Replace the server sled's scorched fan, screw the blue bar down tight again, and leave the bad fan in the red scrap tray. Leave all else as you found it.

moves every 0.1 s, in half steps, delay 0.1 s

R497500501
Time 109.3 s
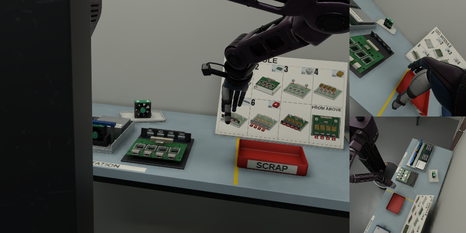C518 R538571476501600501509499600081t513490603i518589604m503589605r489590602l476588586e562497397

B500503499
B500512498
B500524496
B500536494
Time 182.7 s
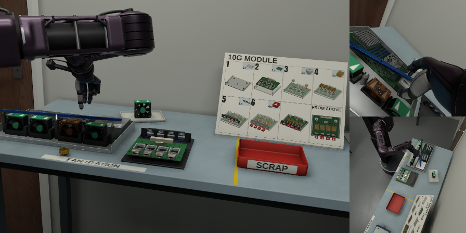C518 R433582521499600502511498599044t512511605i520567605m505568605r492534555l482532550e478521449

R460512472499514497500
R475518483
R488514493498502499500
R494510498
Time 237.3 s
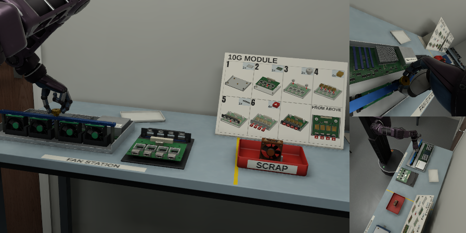C518 R415588517502600500591499542026t515519604i521557605m506559605r491536547l482535542e438501478

Rt498495500i499506500r500499504l501498505
R496500498t499499500r500499506l500499503
Rt499501500l501498503
Rr500499504l500499502
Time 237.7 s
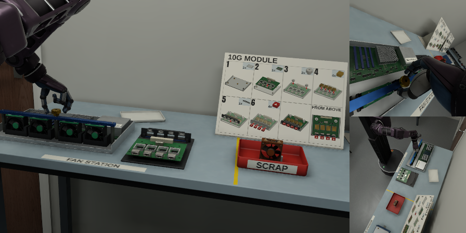C518 R415588517501600500590499543039t513513604i520565605m506564605r491534552l482533547e438501478

R498498499500468500500r500500502l501499502
R498498499500422500500
R497500497500392500500r500500501l500500501e583500464
R497500497499382502500e615534449
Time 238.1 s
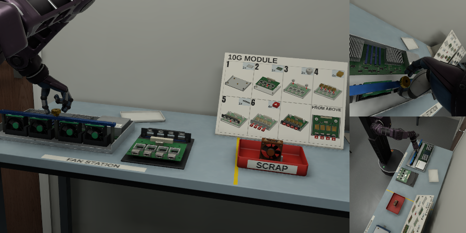C518 R415588517501600500571499571038t513514604i520565605m506564605r492534555l482532549e442500476

R497500497499382502500e630562436
R500498500502380501500l500501501e624570424
R500498500502382501500e593550431
R498500499502384501500
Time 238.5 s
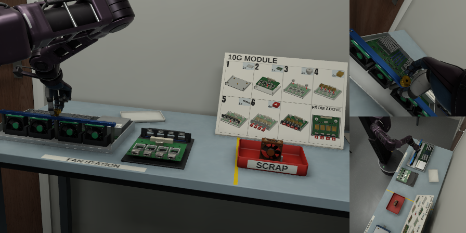C518 R414588517501600500496500600038t513514604i520565605m506564605r492534556l482532550e464509465

R496498498501406503500
R496496500503432503500
R497496501501452503500
R499498502500460500500e481470509
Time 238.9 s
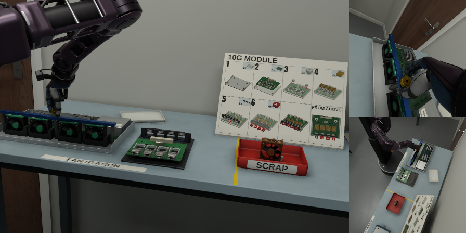C518 R413588517500600501441499580038t513514604i520565605m506565605r492534556l482533550e469507460

R500498504503464499500
R498500499502462501500
R499500497500448500500e538590483
R499500497498426499500e522602494
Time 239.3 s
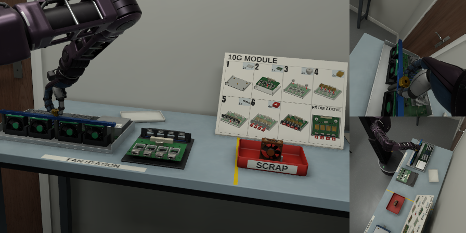C518 R413588517500600501421499562038t513514604i520565605m506564605r492534556l482533550e469508460

R499500497500408500500
R497498497500396500500
R496498498500386500500
R494500498500382500500e425520564
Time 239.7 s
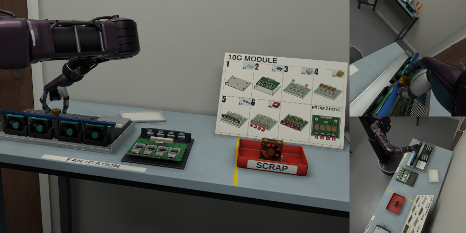C518 R413588516499600500400499501038t513514604i520565605m506565605r492534556l482533550e469525462

R496500498500390500500t500507500i500493500m499493500e416490564
R496498498500434500500t500503500i500498500m499499500
Rt501513498i500493499m499494499r500500498l501500499
Rt500499500i500494500m500495500r500500499l501500500
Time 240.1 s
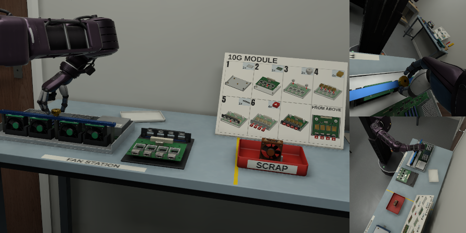C518 R413588516498600499417498444031t513517605i520561606m505561605r492534556l482533550e456526473

R501498498502502496500i500495500m500496500r501500500e501488498
Ri500496500m500496500r500500501
R496498498501514498500t500503500i500499500m500499500
R498500499500552500500t501515497i499494498m500495498r499500499l500500499
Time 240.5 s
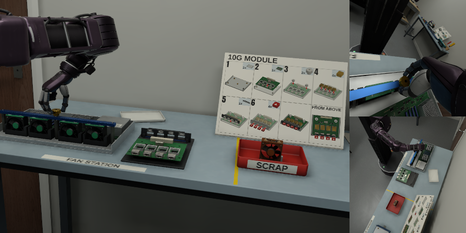C518 R413587515499600500416499445026t513517605i520555605m505556605r492534555l483533550e455525473

R500500500500592500500t502526492i499489496m500490496r500500497l500500498
R501500498500612500500t503526491i498487496m500489496
R499498497500614500500t504527490i498485495m500488495l501500498
R496498498502608501500t504525490r500500498l501500498e534430460
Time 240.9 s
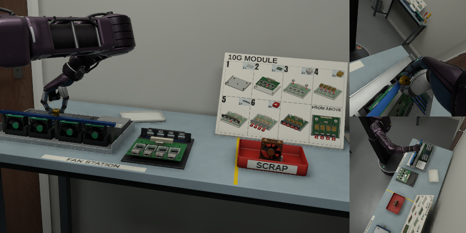C518 R413588516500600500400500505020t512523604i520555605m505555604r492534553l482533548e466523465

R496500498502600501500r500500498
R496498498502580501500t505526490r500500498l500500498
R498498499500554500500
R499498497500536500500i498487495r500500498l500500498e467444512
